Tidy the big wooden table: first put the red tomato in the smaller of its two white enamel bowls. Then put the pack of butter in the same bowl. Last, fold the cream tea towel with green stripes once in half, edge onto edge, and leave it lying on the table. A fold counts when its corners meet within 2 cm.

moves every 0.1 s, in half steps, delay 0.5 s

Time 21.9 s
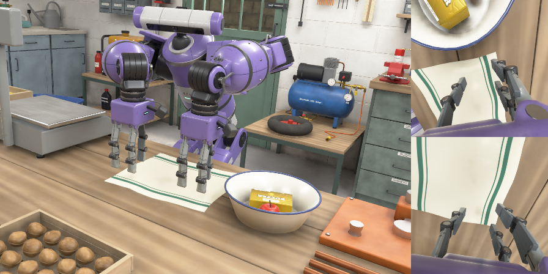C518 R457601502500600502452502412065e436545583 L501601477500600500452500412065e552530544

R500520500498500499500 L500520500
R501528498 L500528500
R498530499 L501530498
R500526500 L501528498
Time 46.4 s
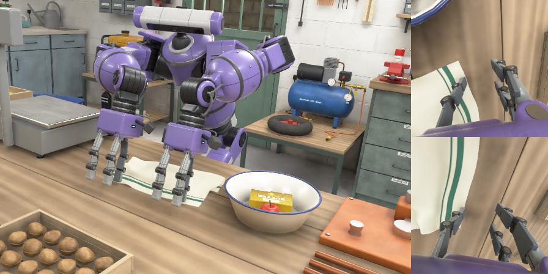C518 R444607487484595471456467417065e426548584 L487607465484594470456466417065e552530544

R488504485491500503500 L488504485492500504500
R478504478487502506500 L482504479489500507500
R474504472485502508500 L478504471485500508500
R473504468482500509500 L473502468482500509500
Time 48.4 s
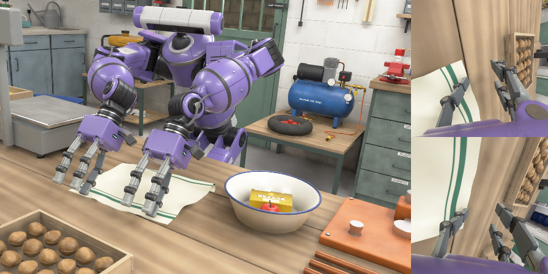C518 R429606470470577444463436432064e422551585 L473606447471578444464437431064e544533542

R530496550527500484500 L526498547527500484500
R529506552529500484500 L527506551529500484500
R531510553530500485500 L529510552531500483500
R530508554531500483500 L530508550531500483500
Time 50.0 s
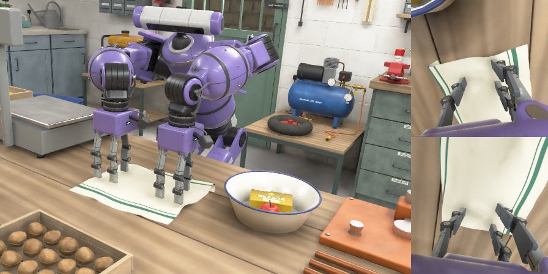C518 R445609500500600499451499413065e429549583 L489609476500600499451499413065e540531542

hold
hold
R498506499 L503506503
R500512500 L504512506
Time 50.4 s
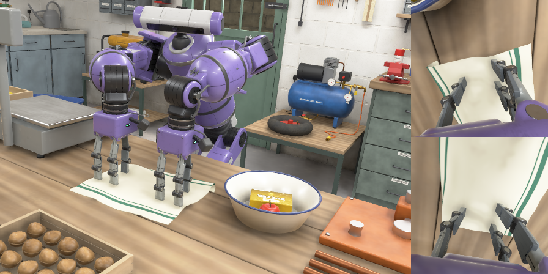C518 R445609500500600500451500413065e431550583 L489610476500600500451500413065e539531542

R500512500 L503514505
hold
hold
hold
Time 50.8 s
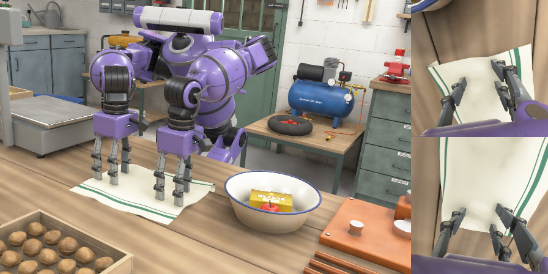C518 R445610500500600500451500413065e431550583 L489610476500600500451500413065e539531542

L500510500
R501508498500500500490 L500510500502500501490
R501508498500500500490
R501508496500500500490 L498510499500500500490
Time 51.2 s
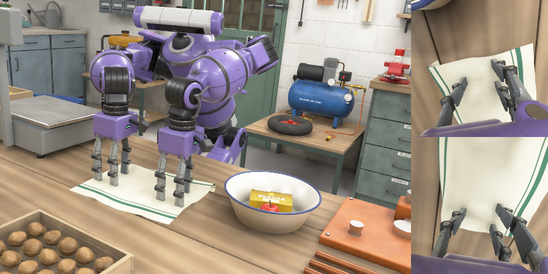C518 R445610500500600500451500413065e431551583 L489610477500600499451499413065e540531542

L497510501
R503508497
R504510495500500500490 L498512499500498500490
R504510495500500500490 L496510501500498500490
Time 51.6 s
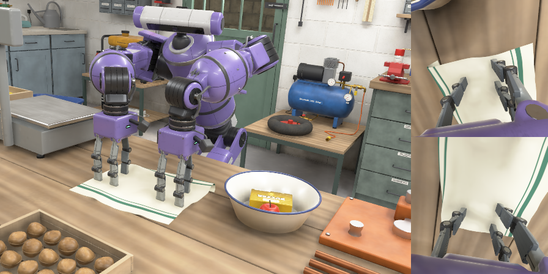C518 R445610500500600500451500413065e431551583 L489610477500600499451499413064e540531542

R504512495500500500490 L496512499500500500490
R501512496500500500490 L496510499500500500490
R501510496500500500490 L498510499500500500490
R502510494500500500490 L498510499502500501490
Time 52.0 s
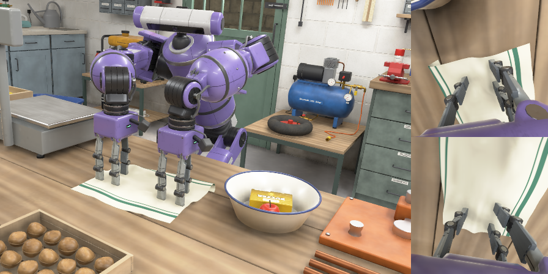C518 R446610500500600500451500413055e432550583 L489610477500600499451500413053e540531542

R504510495500500500490 L498512499502500501490
R503512497500500500490 L497512501500500500490
R503512497500500500490 L499512502500500500490
R501510498500500500492 L500512500502500501492
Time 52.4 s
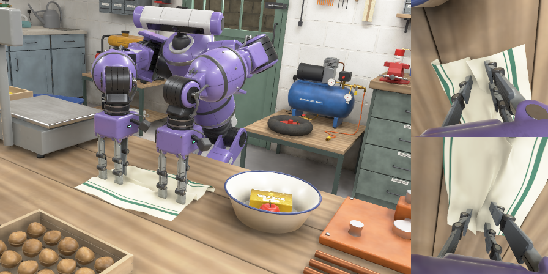C518 R446610500500600500451500413033e434550583 L488610477500600499451500413034e539531542

R501510498500500500494 L503510499502500501495
hold
L502508501
R499508497500500500495
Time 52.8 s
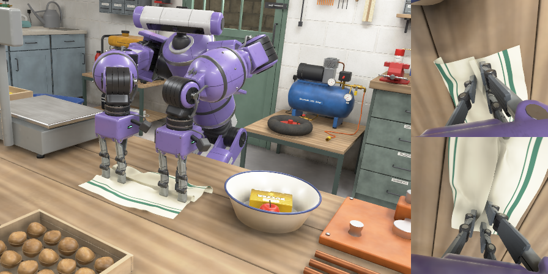C518 R447610500500600500451500413014e435551583 L488610477500600499451499413014e539531542

hold
L503508499501500498490
hold
hold
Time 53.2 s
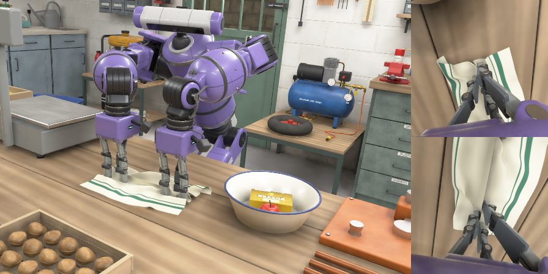C518 R447610500500600500451500413005e435551583 L488610478500600499451499413005e540531542

hold
R500494506 L506494502500500500500
R502478511 L508478509
R501456517497500501500 L509456516498498499500
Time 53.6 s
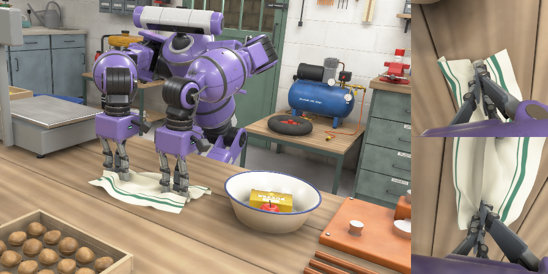C518 R447610499500600500451500413000e435551583 L487611478500600499451499413000e540531542

R504442520497498503500 L511444518497498501500
R502450518 L509450516
R502466511500500500500 L509468510500500500500
R500484506 L506486502
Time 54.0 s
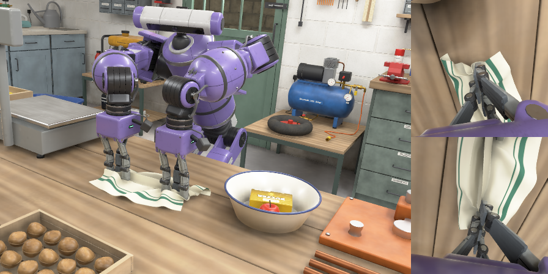C518 R447609500500600500451500413000e433550583 L488609478500600499451499413000e540531542

L502496501
hold
hold
hold
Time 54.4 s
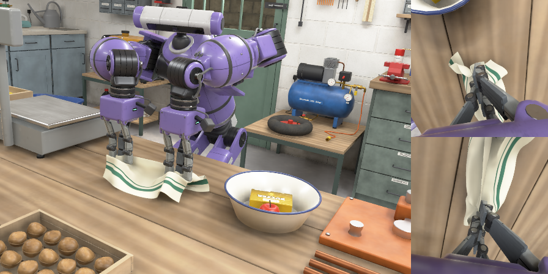C518 R449599504498600498452497412000e424544585 L489599482499600498452497412000e546526544

R504488512 L509490510
R511474525 L516476522
R515460537 L520462534501500498500
R519454544503502499500 L523456544
R518452546 L526452547503502499500
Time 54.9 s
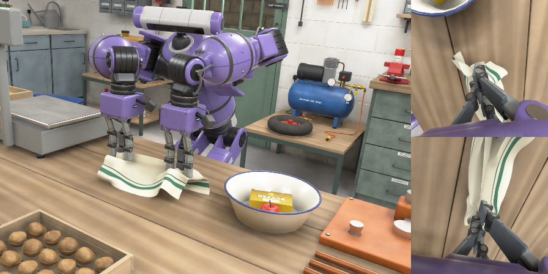C518 R449598504499600498452498412000e423543585 L489598482499600498452498412000e547525545

R520452547504500499500 L527454545
R516460539 L521462537503500497500
R510472527 L516474527
R504486514 L509488511
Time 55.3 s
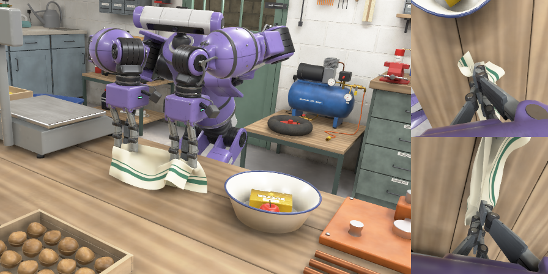C518 R452592510499600498452497412000e418540587 L492592488499600498452498412000e552523547

hold
hold
hold
L504500499
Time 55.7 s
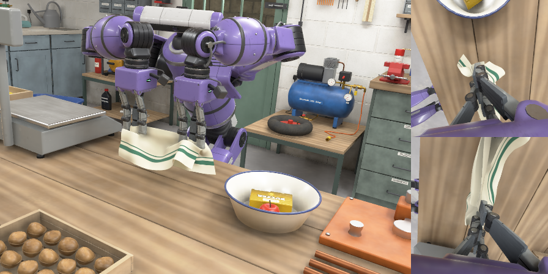C518 R456582519499600499451499413000e413535590 L496582497500600499451499413000e561522550

hold
hold
hold
hold
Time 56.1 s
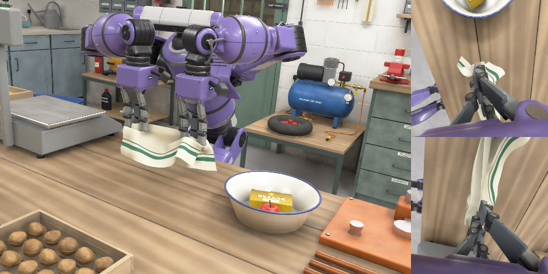C518 R456581520500600500451500413000e412534590 L497582498500600500451500413000e563522551

hold
hold
hold
hold
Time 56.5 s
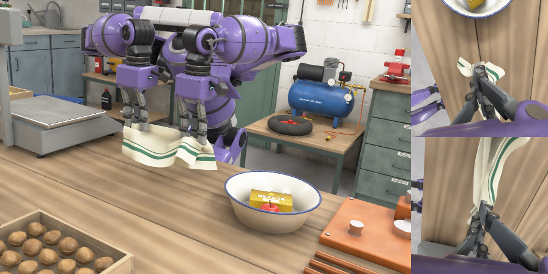C518 R456581520500600500451500413000e412534590 L497581498500600500451500413000e563522551

hold
hold
hold
hold
